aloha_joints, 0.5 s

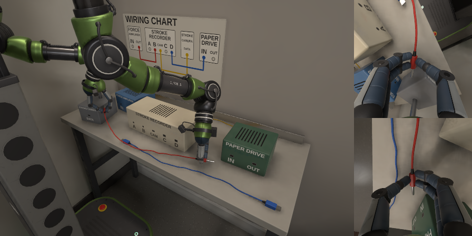R joints 29 -2 70 -31 -94 -47, 300 -406 35, 0 0 -100, 92 40 0, 7, tips 0 -13 144, 12 12 146, -12 10 146. L joints -40 -16 97 1 -111 2, 262 69 109, 14 -10 -99, -78 60 -17, 6, tips 0 13 144, 12 -10 145, -12 -10 145. Torso joints 820. Base. Camera -225 -684 561, 69 50 -52, 58 -82 -2
[-0.695, -0.275, 1.693, 0.017, -1.946, 0.041, 0.05, 0.000, 0.013, 0.144, 0.012, -0.010, 0.145, -0.012, -0.010, 0.145, 0.504, -0.043, 1.217, -0.537, -1.632, -0.819, 0.06, 0.000, -0.013, 0.144, 0.012, 0.012, 0.146, -0.012, 0.010, 0.146, 0.820, 0.000, 0.000, 0.000]

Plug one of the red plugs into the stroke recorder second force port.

[-0.790, -0.304, 1.713, -0.029, -1.944, -0.008, 0.00, 0.000, -0.011, 0.132, 0.012, 0.014, 0.132, -0.012, 0.013, 0.133, 0.482, -0.209, 1.443, -0.569, -1.647, -0.910, 0.00, 0.000, 0.009, 0.133, 0.012, -0.007, 0.138, -0.012, -0.008, 0.138, 0.820, 0.000, 0.000, 0.000]
